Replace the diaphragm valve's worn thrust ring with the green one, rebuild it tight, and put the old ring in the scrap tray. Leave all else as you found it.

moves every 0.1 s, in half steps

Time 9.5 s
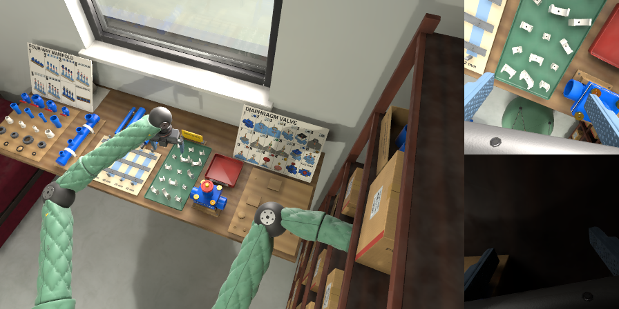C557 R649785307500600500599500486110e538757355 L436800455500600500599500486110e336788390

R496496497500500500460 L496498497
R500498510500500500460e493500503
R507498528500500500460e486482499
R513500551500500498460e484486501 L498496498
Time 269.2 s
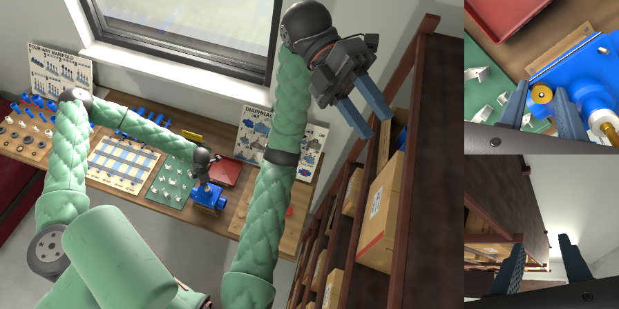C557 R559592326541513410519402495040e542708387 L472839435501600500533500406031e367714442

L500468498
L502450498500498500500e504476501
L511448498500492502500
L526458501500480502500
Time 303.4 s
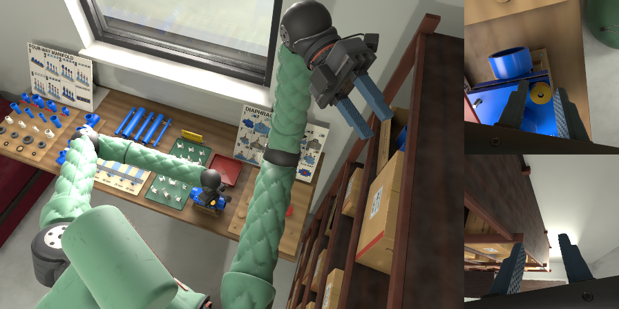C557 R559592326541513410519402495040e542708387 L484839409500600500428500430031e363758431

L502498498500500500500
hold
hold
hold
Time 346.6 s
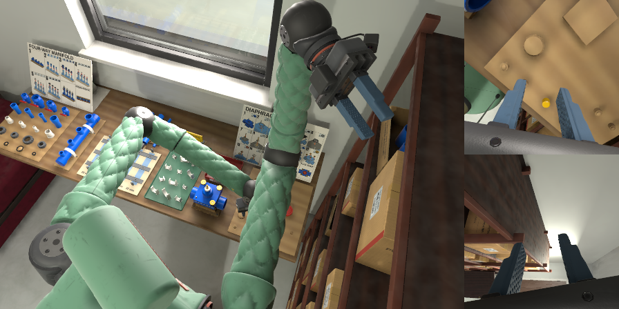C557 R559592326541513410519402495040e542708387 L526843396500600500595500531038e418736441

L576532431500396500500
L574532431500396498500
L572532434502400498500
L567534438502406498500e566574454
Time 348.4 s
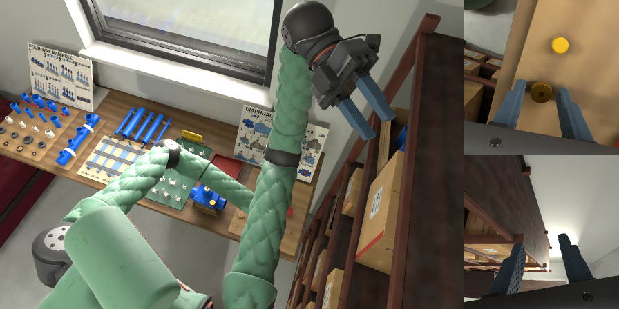C557 R559593326541513410519402495040e542708387 L548863377499600500524500597038e440765425

L498500498
hold
hold
hold
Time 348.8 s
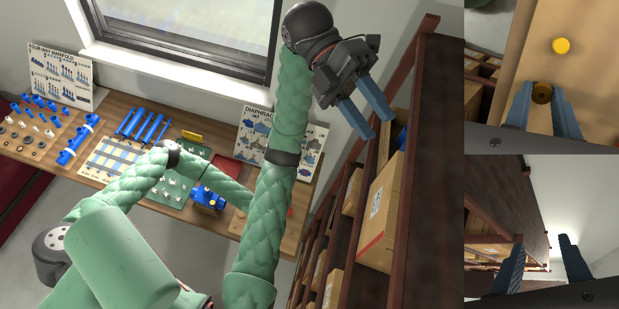C557 R559593326541513410519402495040e542708387 L548864377500600500524500597023e440765425

hold
L498492500500500500492
L498472500
L491452502500494500500
L470450508500474500500
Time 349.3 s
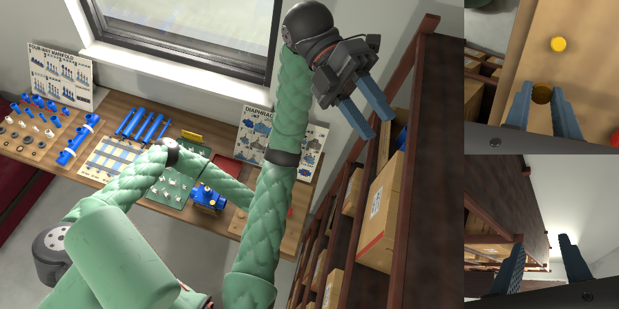C557 R559593326541513410519402495040e542708387 L548860377500600500523500597023e438763426

L441454519500450500500
L410452532500422500500
L391448538500404500500
L378448544500394502500
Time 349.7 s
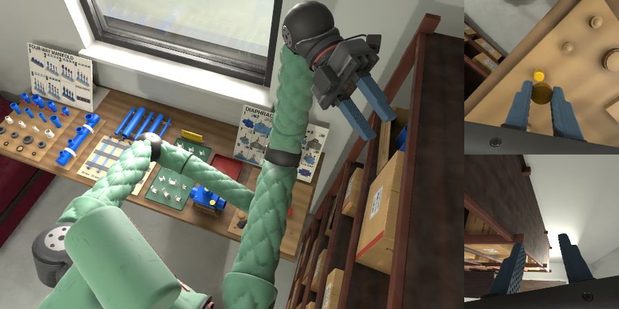C557 R560593326541513410519402495040e542708387 L534850383501600500479500598023e418763432

L378448544500394502500e361506512
L375444545500390502500e354500506
L378446542500390502500e356502497
L380446542500392502500e360498489
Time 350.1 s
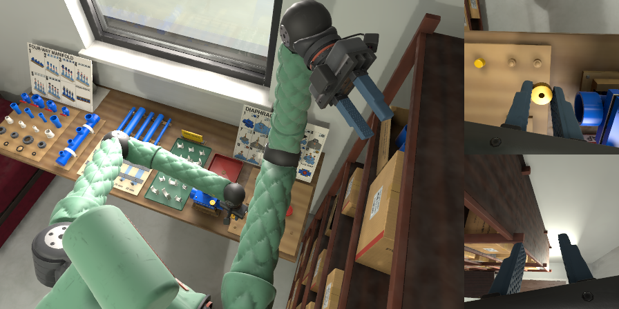C557 R558592326541513410519402495040e542708387 L504837394501600500411500545023e387764433

L380448542500392502500e361494483
L379454544500392502500e360490475
L379464546500392502500e364488468
L394478553500398500500e381486465
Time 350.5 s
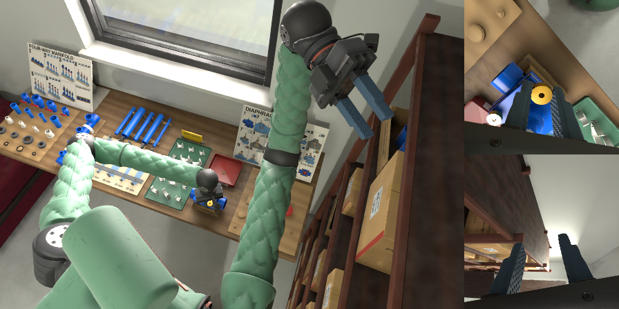C557 R559592326541513410519402495040e542708387 L478828404500600500406500467023e356761428

L418494557500414500500e410488468
L447500553500436502500
L470502541502456502500
L488504522502478500500
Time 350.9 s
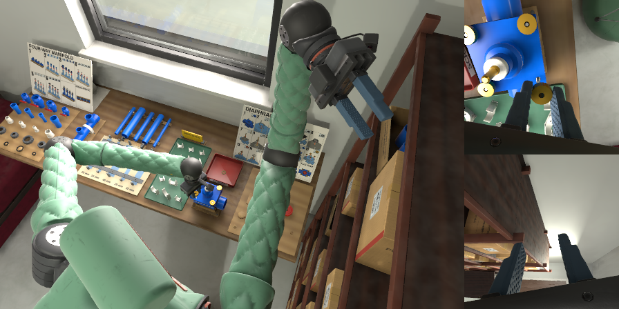C557 R558592326541513410519402495040e543708387 L465828415500600500433500425023e341759423

L497504506500492500500
L500500498
hold
hold
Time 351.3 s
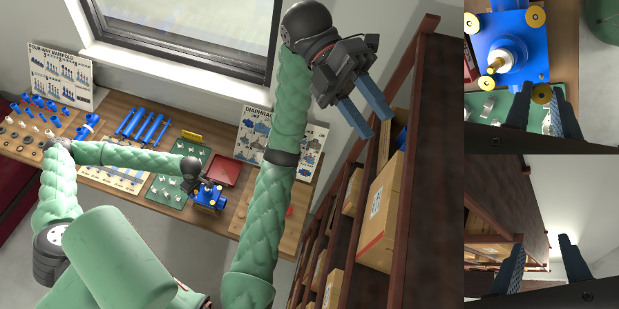C557 R559592326541513410519402495040e543708387 L465828416500600500436500423023e340760422

hold
hold
hold
L503498496
L505498495
